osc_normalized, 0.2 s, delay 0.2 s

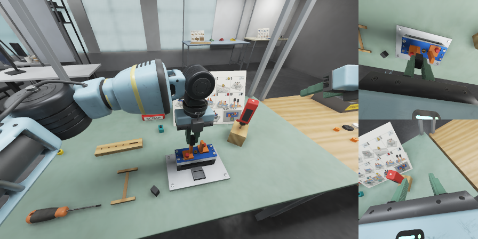R 523 -422 313, 71 -11 -70, -15 -99 0, 54. L 469 -45 161, -3 -1 -100, 19 -98 0, 17. Base. Head 0 40. Camera 191 0 488, 76 0 -64, 0 -100 0

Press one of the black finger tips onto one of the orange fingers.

[0.000, 0.000, 0.000, 0.000, 0.000, 0.000, 0.02, 0.000, 0.000, -0.008, 0.000, 0.000, 0.000, 1.00, 0.000, 0.000, 0.000, 0.000, 0.000]
